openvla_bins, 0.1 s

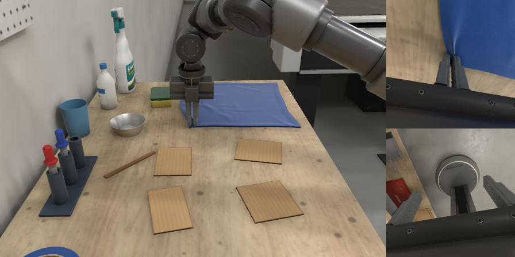R 701 -166 829, 2 88 48, 100 -1 -2, 110. L -2 -21 945, 2 88 48, 100 -1 -2, 5. Camera 445, -2 -88 -47

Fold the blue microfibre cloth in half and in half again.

128 128 128 128 128 128 255 132 122 124 128 128 128 16
